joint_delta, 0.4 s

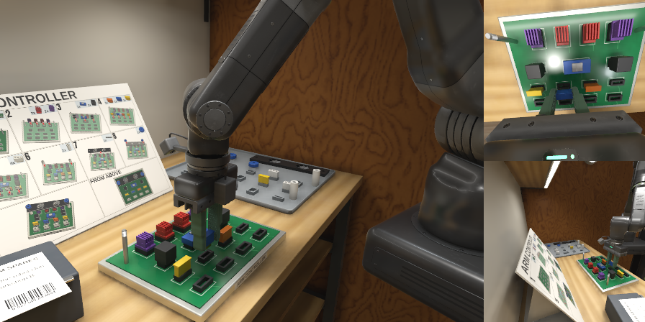R joints -61 44 100 0 35 41, 329 346 62, 0 0 -100, 34 -94 0, 30. Torso joints 486. Base. Camera -105 638 375, 73 -61 -32, -63 -78 4

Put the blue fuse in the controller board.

R500529498500473500470 B500500500
